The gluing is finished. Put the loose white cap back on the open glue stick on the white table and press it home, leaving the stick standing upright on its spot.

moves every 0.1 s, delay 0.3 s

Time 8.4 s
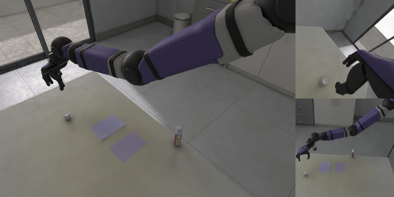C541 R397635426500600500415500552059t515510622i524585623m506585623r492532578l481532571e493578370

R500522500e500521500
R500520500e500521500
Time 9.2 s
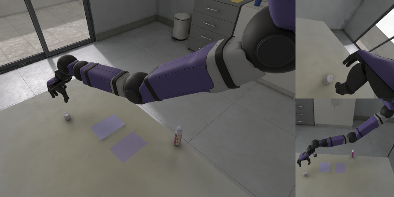C541 R397653426500600500415500552059t515510622i524585623m506585623r492532578l481532571e493596370

R500521500e500521500
R500520500e500521500
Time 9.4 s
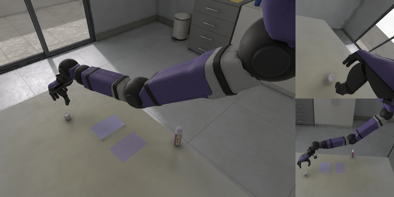C541 R397657426500600500415500552059t515510622i524585623m506585623r492532578l481532571e493601370

R500519500e500521500
R500516500e500522500
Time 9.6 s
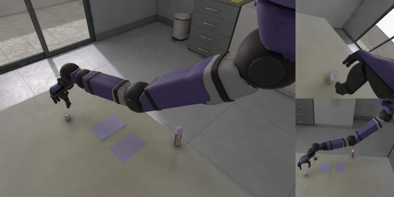C541 R397662426500600500415500552059t515510622i524585623m506585623r492532578l481532571e493605370

R500512500e501518500
R500507500e500510500
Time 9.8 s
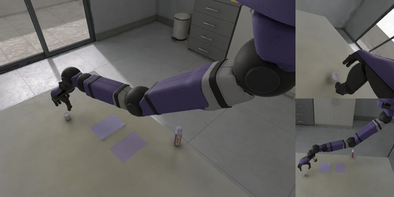C541 R397666426500600500415500552059t515510622i524585623m506585623r492532578l481532571e493610370

hold
hold
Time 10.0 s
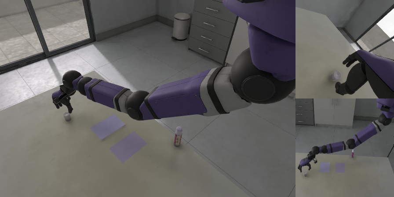C541 R397670426500600500415500552059t515510622i524585623m506585623r492532578l481532571e493614370

hold
hold
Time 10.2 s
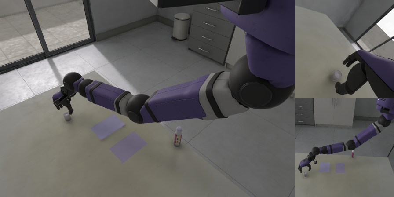C541 R397672426500600500415500552059t515510622i524585623m506585623r492532578l481532571e493617370

R500501500i500497500m500499500
R499505500t500504500i500495500m500495500
R498510500
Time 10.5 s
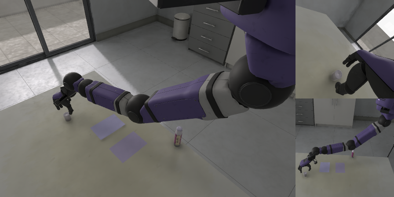C541 R397672426500600500415500552059t515510622i524585623m506585623r492532578l481532571e493617370

R498515500
R499517500501500500500t500502500
